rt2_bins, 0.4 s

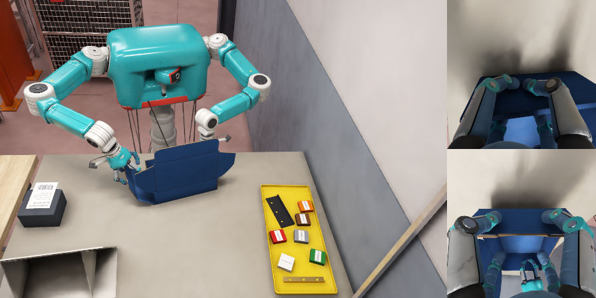R 529 -220 123, -1 34 -94, -71 66 24, 73, tips 0 -43 123, 44 0 123, 0 43 123, -43 0 123. L 500 88 42, 16 1 -99, 68 72 12, 9, tips 0 12 121, 13 0 122, 0 -11 122, -12 0 122. Base. Camera 1393 -240 1061, -66 29 -70, 34 94 7

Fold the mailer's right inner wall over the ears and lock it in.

0 103 96 143 111 106 123 98 128 127 128 129 128 128 128 129 128 127 128 128 128 128 128 128 128 128 255 128 128 128 128 128 128 128 128 128 128 128 128 128 128 128
